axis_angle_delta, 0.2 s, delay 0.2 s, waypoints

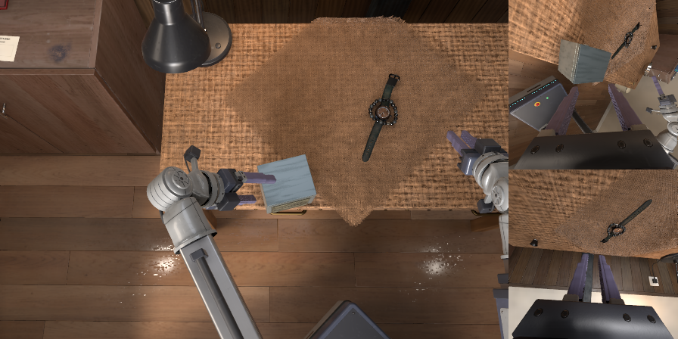R 465 -572 203, 50 -48 -72, 70 72 0, 19. L 685 -184 197, -34 -57 -75, -8 -77 63, 58. Camera 547 -47 1090, 19 -17 -97, -70 -71 -1

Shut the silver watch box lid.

done
